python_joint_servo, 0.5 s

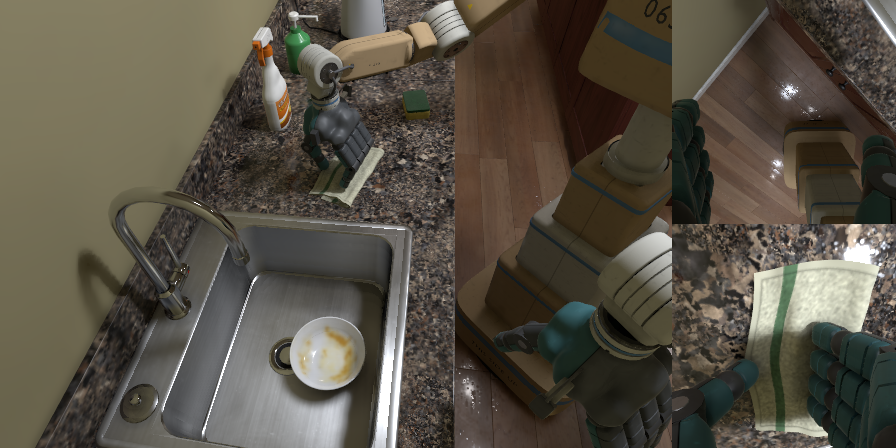R joints 30 34 69 -145 102 59, 549 -438 901, -3 6 -100, -49 87 6, 52, tips 0 -40 180, 43 38 184, 14 38 184, -14 38 184, -43 38 184. L joints 53 15 64 18 -115 99, 652 242 1037, 0 0 -100, 0 -100 0, 156, tips 0 97 180, 43 -93 183, 14 -93 183, -14 -93 183, -43 -93 183. Torso joints 629. Camera 974 258 1650, -32 -56 -77, -81 58 -8
right.servo_j([0.517, 0.587, 1.204, -2.531, 1.779, 1.023])
right.gripper.move(0.052)
right.move_thumb(0.000, -0.040, 0.180)
right.move_index(0.043, 0.038, 0.184)
right.move_middle(0.014, 0.038, 0.184)
right.move_ring(-0.014, 0.038, 0.184)
right.move_little(-0.043, 0.038, 0.184)
left.servo_j([0.926, 0.264, 1.111, 0.306, -2.001, 1.735])
left.gripper.move(0.156)
left.move_thumb(0.000, 0.097, 0.180)
left.move_index(0.043, -0.093, 0.183)
left.move_middle(0.014, -0.093, 0.183)
left.move_ring(-0.014, -0.093, 0.183)
left.move_little(-0.043, -0.093, 0.183)
torso.move(0.629)

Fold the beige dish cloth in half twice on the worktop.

right.servo_j([0.585, 0.611, 1.044, -2.532, 1.721, 0.936])
right.gripper.move(0.056)
right.move_thumb(0.000, -0.045, 0.182)
left.servo_j([0.927, 0.264, 1.110, 0.306, -2.002, 1.735])
